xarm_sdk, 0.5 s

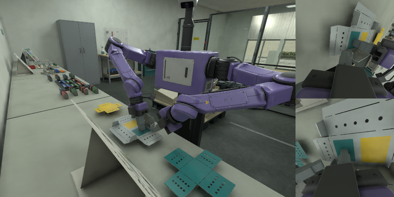R 444 21 42, 5 30 -95, -13 -94 -30, 0. L 434 107 71, -9 -66 -74, -9 -74 67, 0. Base. Camera 883 449 426, -70 -62 -35, -67 74 2
right.set_servo_cartesian([444.4, 21.0, 42.2, -162.3, -0.3, -7.8])
right.set_gripper_position(0)
left.set_servo_cartesian([433.9, 106.9, 70.6, 138.2, 0.6, -7.1])
left.set_gripper_position(0)
base.move(0.0, 0.0, 0.0)

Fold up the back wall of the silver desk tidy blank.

right.set_servo_cartesian([444.9, 19.8, 27.2, -162.8, 0.0, -7.7])
left.set_servo_cartesian([556.1, 81.5, 40.2, 138.0, 0.1, 0.4])
base.move(-0.1, 0.0, 0.0)
